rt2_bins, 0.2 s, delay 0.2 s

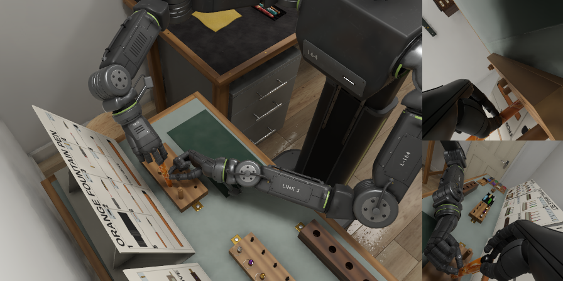R 580 -112 175, -11 5 -99, 8 100 5, 13, tips 13 26 105, 20 52 106, 6 52 106, -8 33 55, -18 33 50. L 556 -102 69, 96 -25 -14, 26 97 0, 0, tips 13 -35 103, 14 -47 105, 5 -37 58, -8 -34 52, -18 -34 47. Base. Camera 791 344 917, -37 -45 -81, -78 63 0

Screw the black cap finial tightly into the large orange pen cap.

0 128 129 128 124 130 84 255 128 133 126 128 125 128 128 125 127 128 128 127 128 128 127 128 128 128 128 128 128 255 128 128 128 128 128 128 128 128 128 128 128 128 128 128 128 128 128 128
